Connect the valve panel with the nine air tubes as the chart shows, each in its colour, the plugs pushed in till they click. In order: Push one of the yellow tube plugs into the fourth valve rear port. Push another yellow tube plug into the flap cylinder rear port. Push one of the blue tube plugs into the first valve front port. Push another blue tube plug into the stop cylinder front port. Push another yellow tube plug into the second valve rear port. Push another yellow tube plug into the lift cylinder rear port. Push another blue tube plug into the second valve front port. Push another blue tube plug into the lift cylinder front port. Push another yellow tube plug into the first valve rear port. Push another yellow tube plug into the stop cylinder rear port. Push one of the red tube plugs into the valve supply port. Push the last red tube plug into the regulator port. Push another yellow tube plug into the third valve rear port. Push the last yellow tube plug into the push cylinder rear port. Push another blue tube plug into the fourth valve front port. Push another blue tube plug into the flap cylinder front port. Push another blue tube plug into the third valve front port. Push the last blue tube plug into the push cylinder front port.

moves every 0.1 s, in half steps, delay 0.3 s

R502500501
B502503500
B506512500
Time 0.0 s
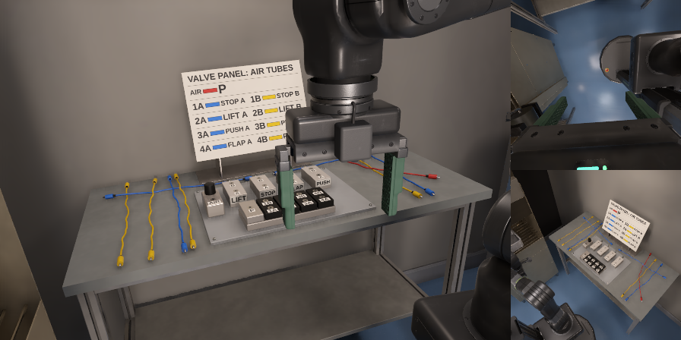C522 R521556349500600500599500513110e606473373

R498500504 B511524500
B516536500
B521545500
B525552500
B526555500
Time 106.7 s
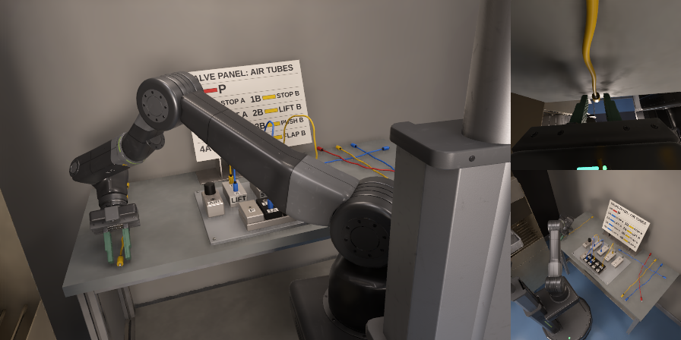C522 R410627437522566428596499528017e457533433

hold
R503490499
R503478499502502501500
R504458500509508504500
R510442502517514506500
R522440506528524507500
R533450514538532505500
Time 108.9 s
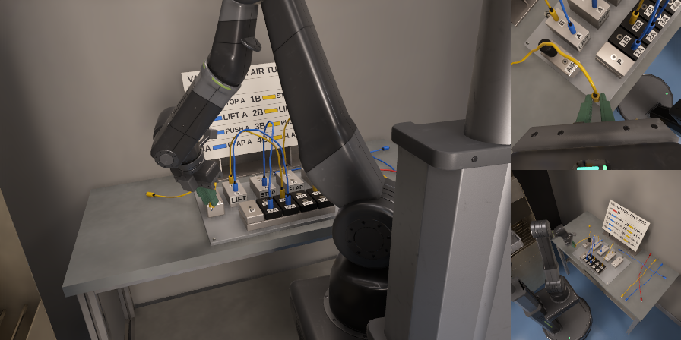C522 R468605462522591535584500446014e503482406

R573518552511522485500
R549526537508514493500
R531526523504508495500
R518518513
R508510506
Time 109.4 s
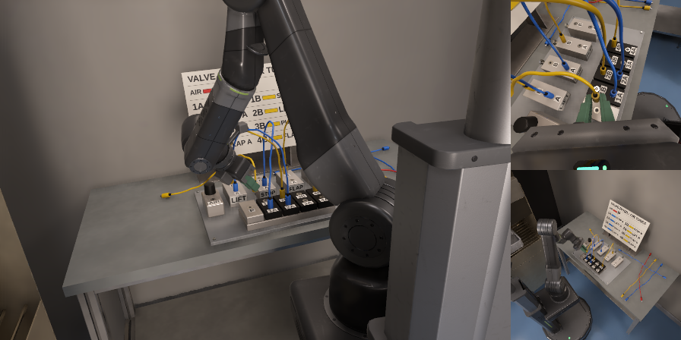C522 R493605478548577541565500424014e501485416

hold
R502500501
hold
hold
R503506499
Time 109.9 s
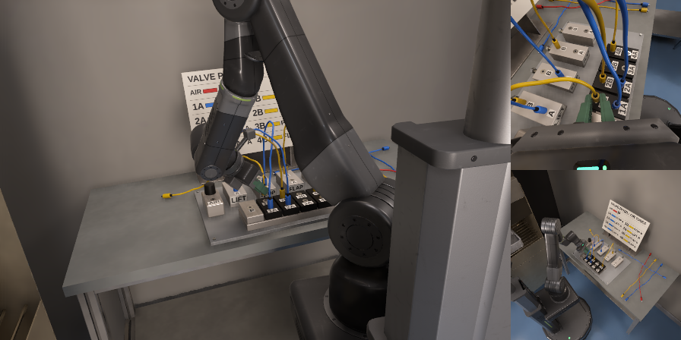C522 R497609481551575541562500422014e499488421

R504514502
R504516502
R505510503
R507506503
R506504505
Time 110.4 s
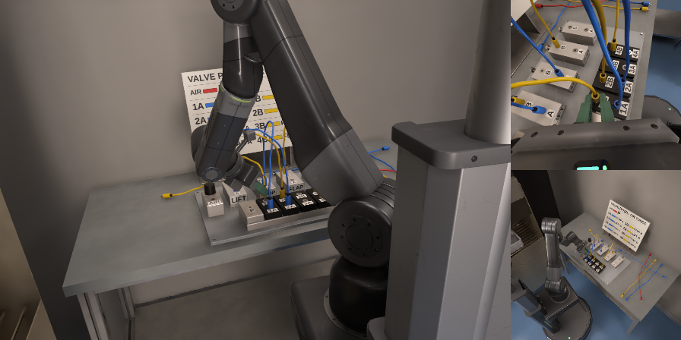C522 R497611482551575541562500422014e498489422

R505508504
R504512502
R502518501
R500524500
hold
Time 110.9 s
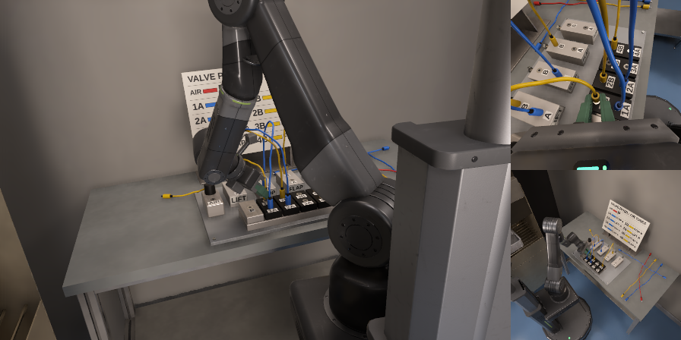C522 R498613482552575541562500422014e497490424

hold
R502508501
R502502501
R502500501
hold
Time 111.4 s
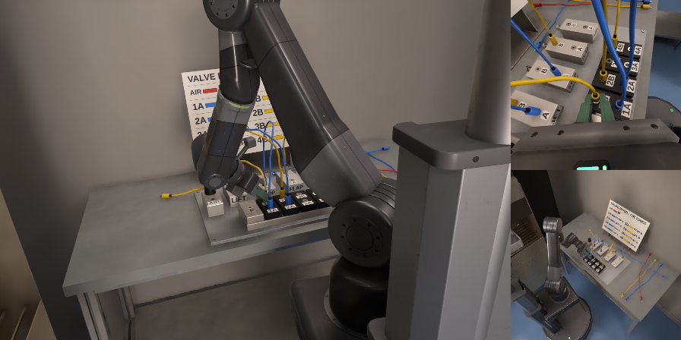C522 R498615482553574542562500422014e495491425

hold
R502500501499500502518
hold
hold
hold
hold
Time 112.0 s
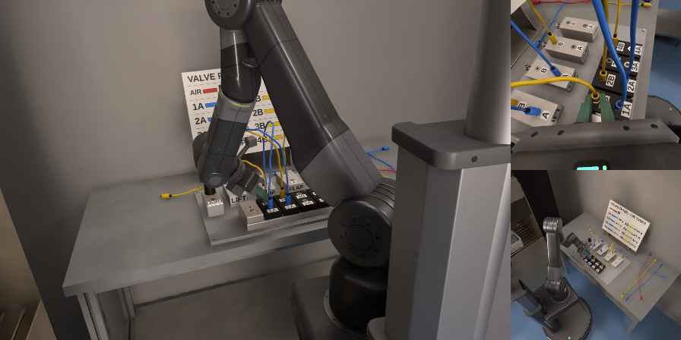C522 R498615482552575541562500422014e496491425

hold
R501496498
R497492496
R488480488503500499500
R474468475504500497500
R462468460505500494500
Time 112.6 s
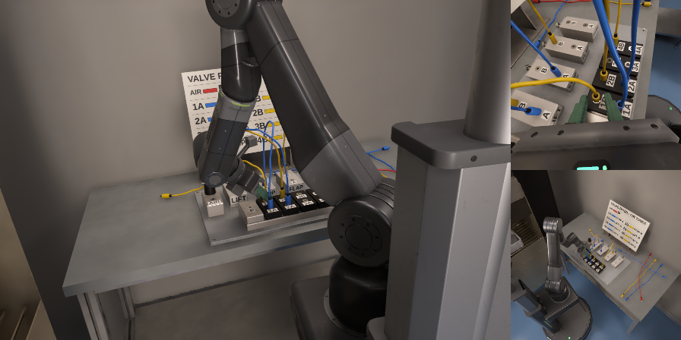C522 R498614482551576541562500422032e496491425

R454482447507500490500
R448500442508504488500
R439516442506510492500
R434516453500516500500
R435502469491522514500
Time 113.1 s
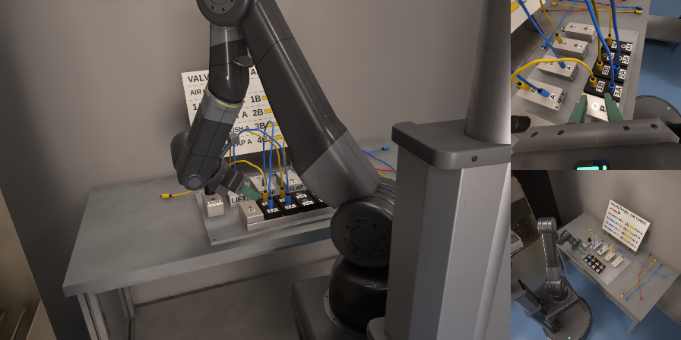C522 R488609473556570544562500422032e493489416

R435486492484528530500
R431472514478532543500
R429468533475534552500
R429468546478534556500
R431474556482534558500
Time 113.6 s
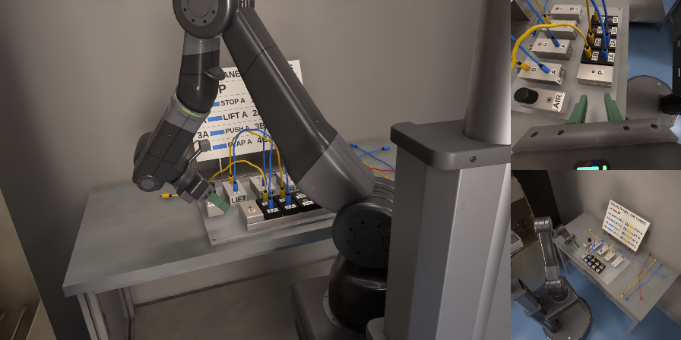C522 R469609465554579528545501411032e485493412

R432482565485534559500
R432488574490534559500
R431494580495534557500
R432500587499536559500
R436506594501536558500
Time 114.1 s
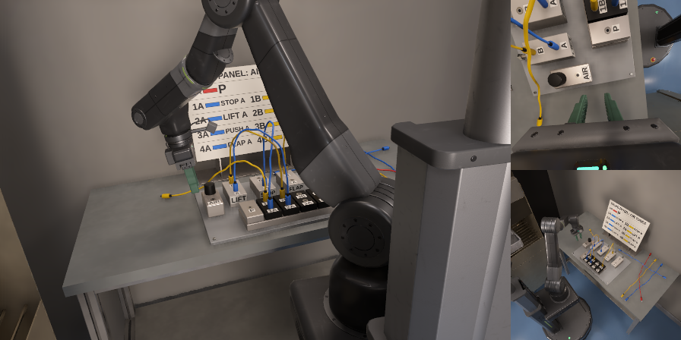C522 R450602479509600501514500401032e495490421

R445508593506536558500
R454508589510536558500
R468506571514534555500
R486508549514530549500
R497510525513524537500
